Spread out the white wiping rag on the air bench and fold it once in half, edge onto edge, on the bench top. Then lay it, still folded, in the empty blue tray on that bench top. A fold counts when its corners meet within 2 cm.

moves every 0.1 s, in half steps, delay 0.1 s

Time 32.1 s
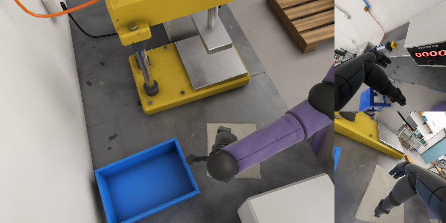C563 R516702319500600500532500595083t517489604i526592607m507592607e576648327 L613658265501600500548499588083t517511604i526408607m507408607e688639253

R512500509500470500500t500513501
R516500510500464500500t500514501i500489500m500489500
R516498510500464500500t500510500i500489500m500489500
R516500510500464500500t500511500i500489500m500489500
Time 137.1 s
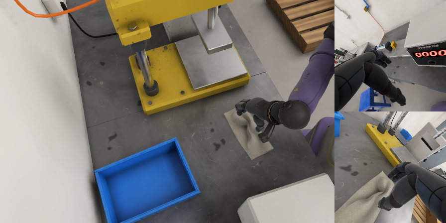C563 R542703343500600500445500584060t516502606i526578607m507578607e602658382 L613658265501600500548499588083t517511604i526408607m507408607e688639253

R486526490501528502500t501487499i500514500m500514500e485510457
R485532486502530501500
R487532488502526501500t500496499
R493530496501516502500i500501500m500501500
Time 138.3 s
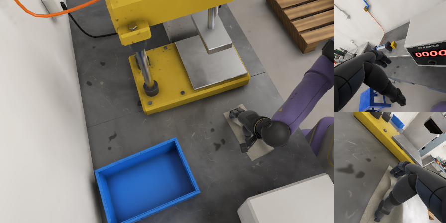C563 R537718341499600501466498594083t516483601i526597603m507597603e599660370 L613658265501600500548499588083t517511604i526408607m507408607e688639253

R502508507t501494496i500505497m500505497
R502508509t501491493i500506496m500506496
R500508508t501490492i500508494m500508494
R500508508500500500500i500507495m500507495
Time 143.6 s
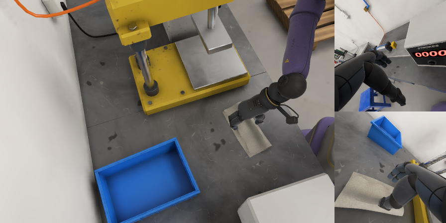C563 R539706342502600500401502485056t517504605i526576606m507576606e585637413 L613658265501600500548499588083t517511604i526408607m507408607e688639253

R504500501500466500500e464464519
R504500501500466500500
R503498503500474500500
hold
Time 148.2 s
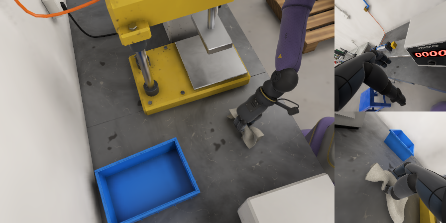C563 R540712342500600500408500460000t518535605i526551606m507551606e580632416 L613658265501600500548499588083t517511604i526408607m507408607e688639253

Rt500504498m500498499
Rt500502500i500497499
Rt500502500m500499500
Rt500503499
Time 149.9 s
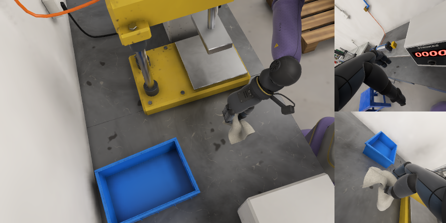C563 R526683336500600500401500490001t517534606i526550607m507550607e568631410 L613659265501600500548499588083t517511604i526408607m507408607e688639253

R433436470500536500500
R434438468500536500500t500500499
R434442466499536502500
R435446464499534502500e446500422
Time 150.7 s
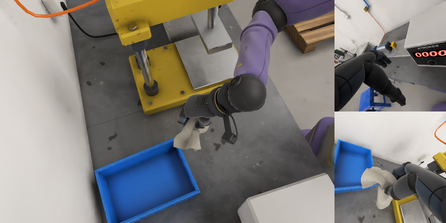C563 R495660320499600499409500541001t517533605i526550606m507550606e546633376 L613658265501600500548499588083t517511604i526408607m507408607e688639253

R434454452497532503500
R434452452495532503500
R437454450495532503500
R437456450497532503500
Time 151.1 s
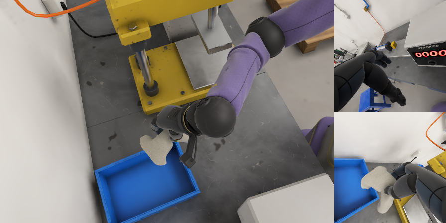C563 R479650309497600498422500562001t517533606i526550606m507550606e540626353 L613658265501600500548499588083t517511604i526408607m507408607e688639253

R441458456497530503500
R451464464498524501500
R460470471498520501500
R469476475499516504500
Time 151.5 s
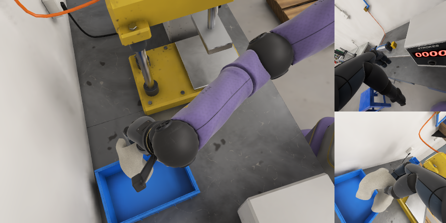C563 R467643299496600497437500577001t517533606i526550606m507550606e537612334 L613658265501600500548499588083t517511604i526408607m507408607e688639253

R487486488
hold
R503496503
hold
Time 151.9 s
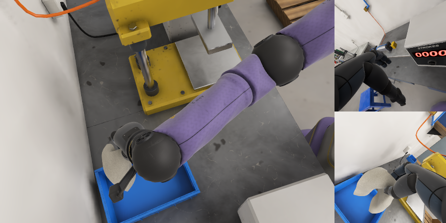C563 R463641297495600497441499581001t517533606i526550606m507550606e537608330 L613658265501600500548499588083t517511604i526408607m507408607e688639253

hold
hold
hold
R508496502
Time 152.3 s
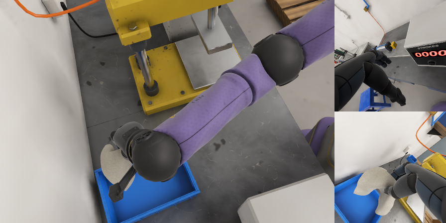C563 R463641297495600497441499580001t517533606i526550606m507550606e537608330 L613658265501600500548499588083t517511604i526408607m507408607e688639253

hold
R505496503
R503496503498500499500
hold
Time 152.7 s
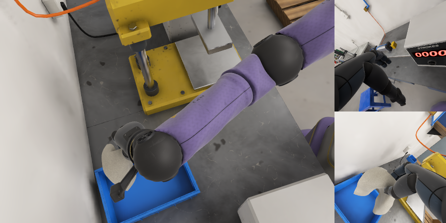C563 R463641297495600497441499580001t517533606i526550606m507550606e537609330 L613658265501600500548499588083t517511604i526408607m507408607e688639253

R504496501500500500500
hold
hold
hold
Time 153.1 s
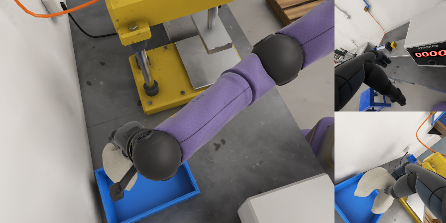C563 R463641297495600497441500581001t517533606i526550606m507550606e537608330 L613658265501600500548499588083t517511604i526408607m507408607e688639253

R506502502 L504502501e502514509
R504512501e502514494 L504514501e503532519
R503524503e502528492 L502526501e502548523
R504534501e502540492 L502534501e502556523
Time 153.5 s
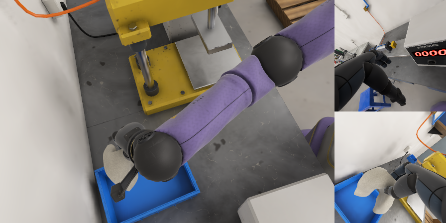C563 R463643297495600497441500580001t517533606i526550606m507550606e537612330 L613661265501600500548499588083t517511604i526408607m507408607e689646256

R504544501e502546492 L502544501e504562524
R504544501e502548492 L502546501e505560522
R504540501e500546492 L504542501e502556517
R504534501e500544494 L503536503e499552512
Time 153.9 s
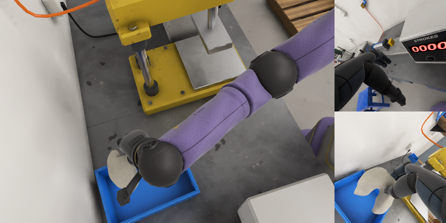C563 R463653297495600497441500581001t517533606i526550606m507550606e537623329 L613671265501600500548499588083t517511604i526408607m507408607e689658261

R503536503e500546494 L502538501502500501500e497550510
R504538501e500546494 L502542501e498548506
R504534501e498544493 L502540501e498544499
R504536501e500546494 L502542499502500501500e499544498
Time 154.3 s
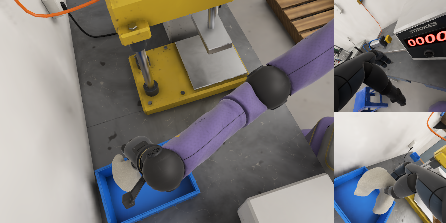C563 R463662297495600497441500580001t517533606i526550606m507550606e537634328 L613680265501600501548498588083t517511604i526408607m507408607e689669263

R504536501e498546493 L502542499502500499500e497542497
R504536501e498546493 L502546499e497544497
R503536503e498548493 L500546500502500499500e497544497
R504538501502500501500e500548494 L502546499e499544498
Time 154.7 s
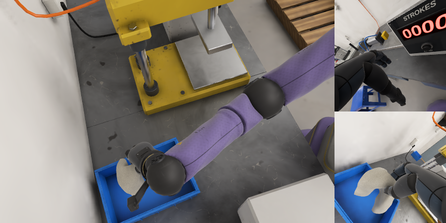C563 R463671297495600497441500581001t517533606i526550606m507550606e537645328 L613691265502600503548497588083t517511604i526408607m507408607e689679262

R504534501e498546491 L502544499502500499500e497544495
R504534501e498548493 L502546499502500499500e497544495
R504538501e500550494 L501548498502500499500e497546497
R503536503e500550492 L500546500502500499500e497546497
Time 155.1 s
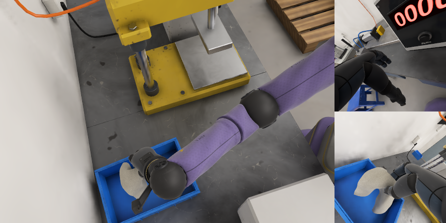C563 R463680297495600497441499580001t517533606i526550606m507550606e537657327 L613701264503600505548494587083t517511604i526408607m507408607e689689262

R504534501e501550490 L502544501502500499500e497544495
R504528501e499548489 L502538499502500499500e495542495
R503518503498500499500e499542489 L502528499e493538494
Re501524490 L502512501502500501500e495522495
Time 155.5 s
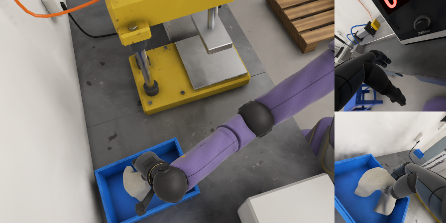C563 R464688297495600497441499581001t517533606i526550606m507550606e536668325 L613711264505600507548492587083t517511604i526408607m507408607e688698261

hold
hold
hold
hold
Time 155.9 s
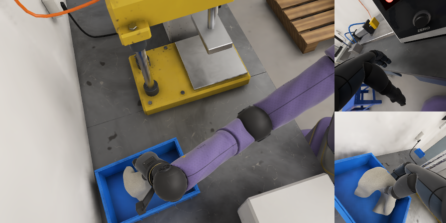C563 R464688297495600496441500581001t517533606i526550606m507550606e537669325 L612712264504600507548491587083t517511604i526408607m507408607e687699261

hold
hold
hold
hold
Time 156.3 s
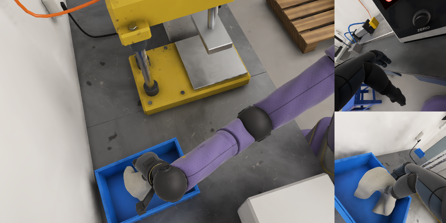C563 R464688297495600497441500581001t517533606i526550606m507550606e537669325 L612712264504600508548491587083t517511604i526408607m507408607e687699261

hold
hold
hold
hold
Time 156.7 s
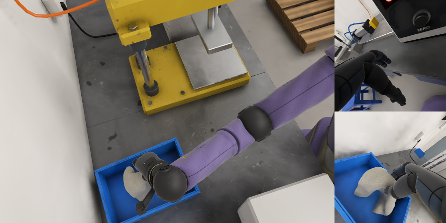C563 R464688297495600497441500581001t517533606i526550606m507550606e537669325 L612712264504600508548491587083t517511604i526408607m507408607e687699261

hold
hold
hold
hold
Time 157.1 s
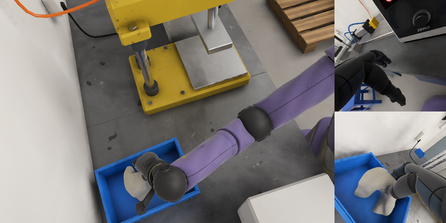C563 R464688297495600497441500581001t517533606i526550606m507550606e537669325 L612712264504600508548491587083t517511604i526408607m507408607e687699261

hold
hold
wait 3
Rt501509497i500494498m500497499
Rt502522490i500485493m500492497
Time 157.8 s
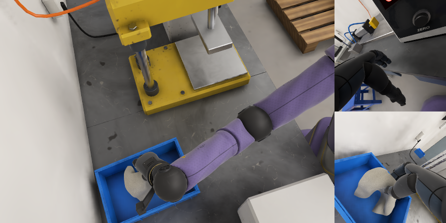C563 R464688297495600497441500581000t517534606i526550606m507550606e537669325 L612712264504600508548491587083t517511604i526408607m507408607e687699261

Rt505533481i500478487m500487494
Rt506535477i500476484m500486493
Rt506534478
hold
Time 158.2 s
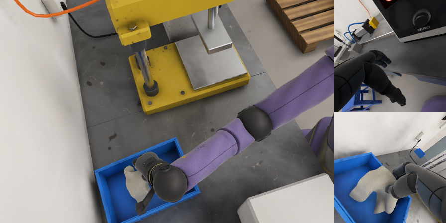C563 R464688297495600497441500581000t517537605i526548606m507548606e537669325 L612712264504600508548491587083t517511604i526408607m507408607e687699261

hold
hold
hold
R502496501
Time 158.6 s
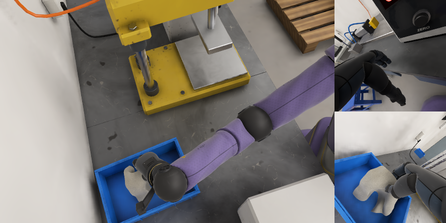C563 R464688297495600497441500581000t517537604i526548606m507548606e537669325 L612712264504600508548491587083t517511604i526408607m507408607e687699261

hold
hold
hold
hold
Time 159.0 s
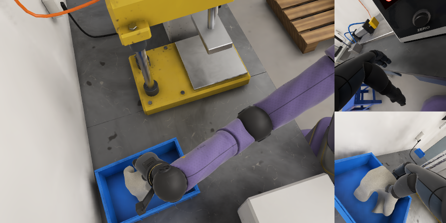C563 R463688297495600497441500581000t517537604i526548606m507548606e536668325 L612712264504600508548491587083t517511604i526408607m507408607e687699261

hold
hold
R504494501 L502496501
R504486501e504488493 L502488501e500490500
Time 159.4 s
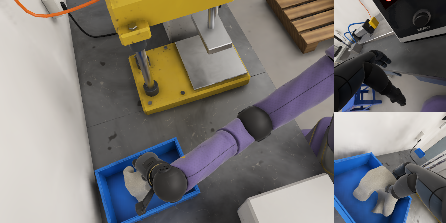C563 R463688297495600497441500581000t517537604i526548606m507548606e536668325 L612712264504600508548491587083t517511604i526408607m507408607e687699261

R503474503e506476491 L502476501e501476502
R503462503e508460492 L503466503e503464503
R503454503e508452492 L503458503e503458503
R504446501499500502500e506446491 L502448501498500501500e499454502
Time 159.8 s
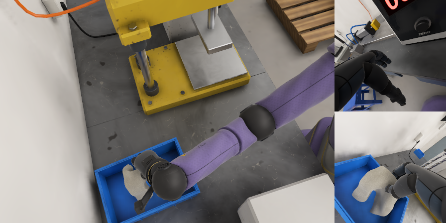C563 R463682297495600496441500581000t517537604i526548606m507548606e538661323 L612706264504600508548491587083t517511604i526408607m507408607e688692261

R504446501e506444491 L502446501e498452501
R502452501e506444493 L502452501500500500500e501452502
R502456501e505446495 L502458501e503454505
R504456501e505446495 L504458501e503456503
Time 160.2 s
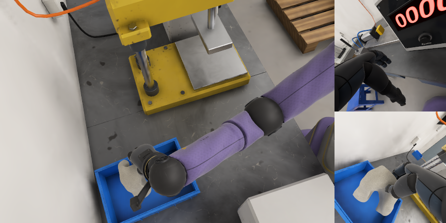C563 R463672297495600496441500581000t517537604i526548606m507548606e539650323 L612696264504600507548492587083t517511604i526408607m507408607e688682262

R504454501e505446495 L504456501e503454503
R504454501e503446497 L504456501e503454503
R504454501e503444497 L502456501e501454502
R504456501e503444497 L502456501e501454502
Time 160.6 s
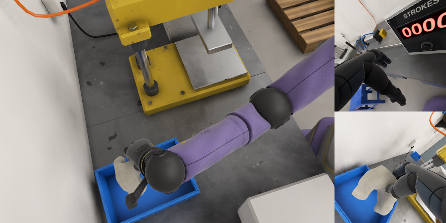C563 R463662297495600496441500581000t517537604i526548606m507548606e540638322 L612686264504600507548492587083t517511604i526408607m507408607e688672263

R504456501e503446497 L502458501e501454502
R504456501e503446497 L502458501e501456502
R504456501500500500500e503446497 L502456501e501456502
R503456503e503444497 L504456501e501456502
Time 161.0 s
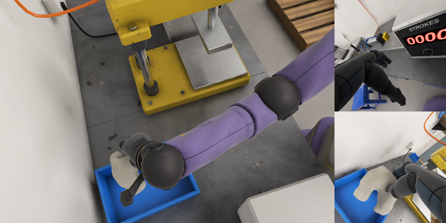C563 R463653297495600496441500581000t517537604i526548606m507548606e541627322 L612677264504600507548492587083t517511604i526408607m507408607e689662263

R504454501e503444497 L504456501e501454502
R504454501e503444497 L504458501e502454501
R504458501e503446497 L502460501e502454501
R504466501e503448497 L502466501e505458503
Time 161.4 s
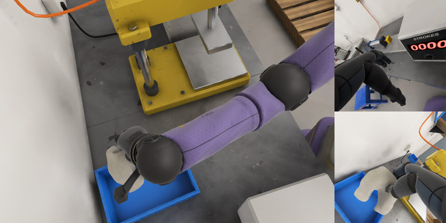C563 R463644297495600496441500581000t517537604i526548606m507548606e542616322 L612668264504600507548492587083t517511604i526408607m507408607e690652264

R504476501e503460497 L504478501e505470503
L504488501
hold
hold
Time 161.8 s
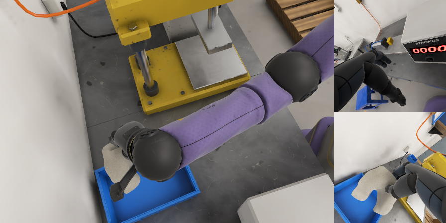C563 R463641297495600496441500581000t517537604i526548606m507548606e543612322 L612665264504600507548492587083t517511604i526408607m507408607e690648265

R504492501500500500500
hold
hold
hold
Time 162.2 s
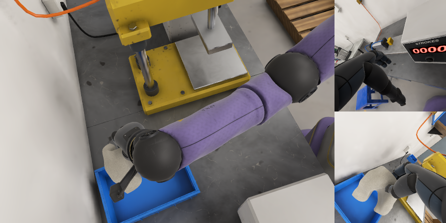C563 R463641297495600496441500581000t517537604i526548606m507548606e542611322 L612665264504600507548492587083t517511604i526408607m507408607e690648264

hold
hold
hold
R517508513500486500500
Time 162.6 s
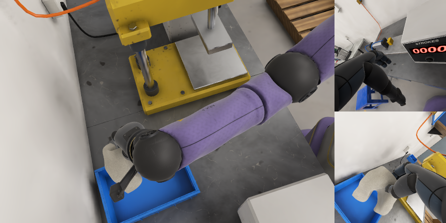C563 R463641297495600497441500581000t517537604i526548606m507548606e542611322 L612665264504600507548492587083t517511604i526408607m507408607e690648264

R531522525502474499500
R537532533502468499500
R541532534502464499500
R543534534502464499500
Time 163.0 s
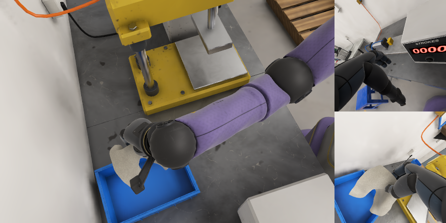C563 R469647302496600497426499568000t517537604i526548606m507548606e548629332 L612664264504600507548492587083t517511604i526408607m507408607e690648264

R543534534502464499500
R541534534502464499500
R541534534502462499500
R543534534502462499500
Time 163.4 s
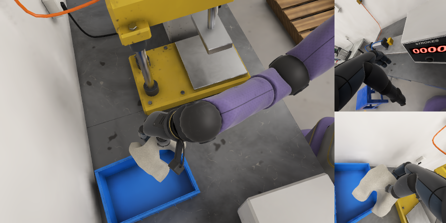C563 R478655309498600498410499544000t517537604i526548606m507548606e556642346 L612664264504600507548492587083t517511604i526408607m507408607e690648264

R543534534502464499500
R541534534502464499500
R539536531502464499500
R540542529501464498500
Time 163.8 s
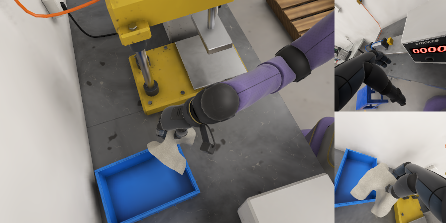C563 R487663317499600500402499517000t517538604i526548606m507548606e564650360 L612664264504600507548492587083t517511604i526408607m507408607e690648264

R538548527501464498500
R538556522501462498500
R539564517500462500500e537508564
R542566513500466500500
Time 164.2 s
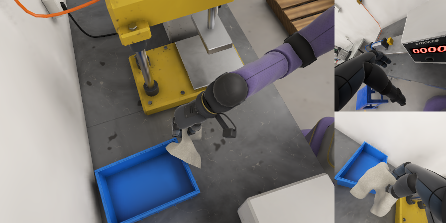C563 R495675322501600500401501489000t517538604i526548606m507548606e573653374 L612664264504600507548492587083t517511604i526408607m507408607e690648264

R544564512500470500500
R546556512500478500500
R550546513
R554538514
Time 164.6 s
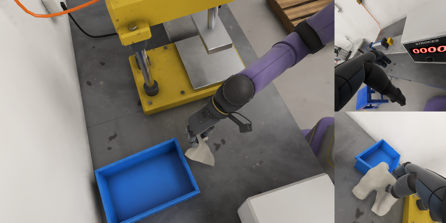C563 R504689324500600501405501470000t517538604i526548606m507548606e582654383 L612664264504600507548492587083t517511604i526408607m507408607e690648264

R556534515
R556530517
R554526516
R554524516
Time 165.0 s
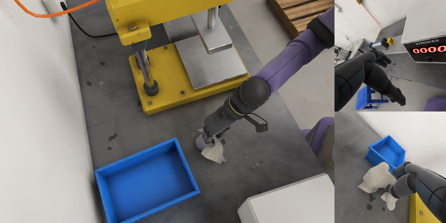C563 R516697327500600500404500470000t517538604i526548606m507548606e594655387 L612664264504600507548492587083t517511604i526408607m507408607e690648264

R552522514e533490531
R552520514e525486538
R552516516e526486536
R554516514e526486536
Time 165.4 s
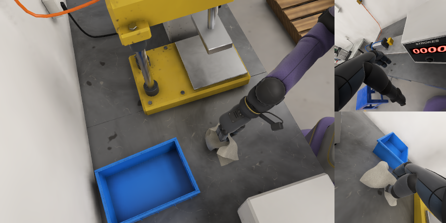C563 R527702330500600500404500471000t517538604i526548606m507548606e601653394 L612664264504600507548492587083t517511604i526408607m507408607e690648264

R554512514e519482536
R552510514e517480536
R552508514e516480535
R552510516e514480535
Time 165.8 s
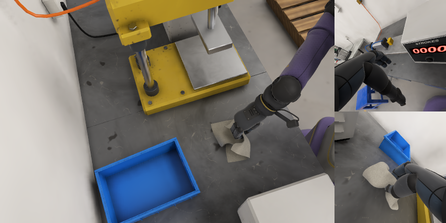C563 R539705333500600500404500471000t517538604i526548606m507548606e605649401 L612664264504600507548492587083t517511604i526408607m507408607e690648264

R552510514e512480532
R541506511e508484523
hold
R504498501
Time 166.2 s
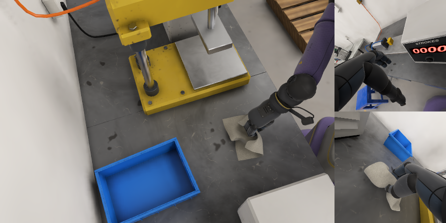C563 R548707336500600500404500471000t517538604i526548606m507548606e608646406 L612664264504600507548492587083t517511604i526408607m507408607e690648264

hold
hold
hold
hold
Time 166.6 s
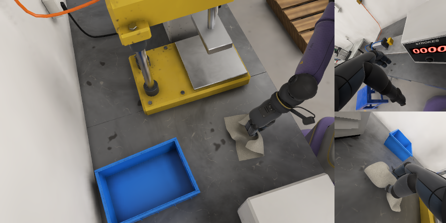C563 R548707336501600500404501471000t517538604i526548606m507548606e607646406 L612664264504600507548492587083t517511604i526408607m507408607e690648264

hold
R492504498497502512500e502500501
R484510498492504523500e505502497
R483512495492506523500e503504495
